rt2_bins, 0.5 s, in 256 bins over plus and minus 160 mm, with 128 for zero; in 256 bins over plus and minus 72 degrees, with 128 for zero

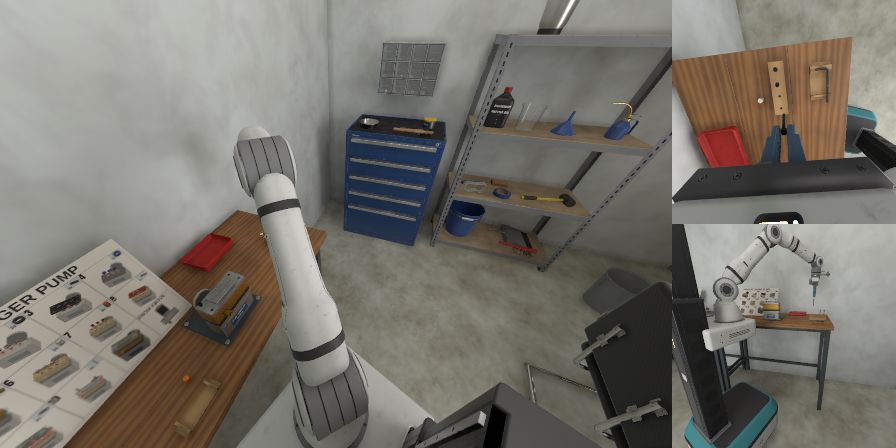R 630 -285 997, 0 1 -100, -95 -31 0, 9. Base. Head -51 40. Camera -22 84 1496, 48 -59 -65, -77 -63 0

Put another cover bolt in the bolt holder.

0 136 116 101 128 128 124 255 128 128 128 128 128
